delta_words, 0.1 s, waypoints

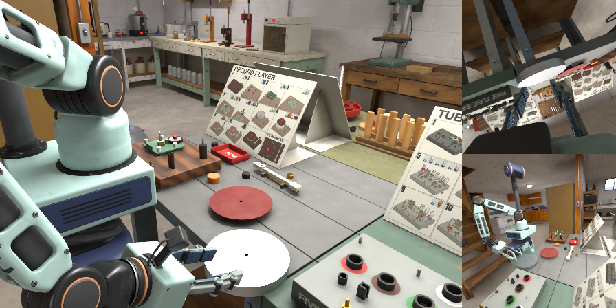R -20 422 470, 58 46 67, -70 -13 70, 58. Base. Camera 487, 0 40 92, 100 0 0

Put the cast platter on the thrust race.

R left 9 down 14 near 5 tipaway 20 cw 9 tipleft 11 B500500500
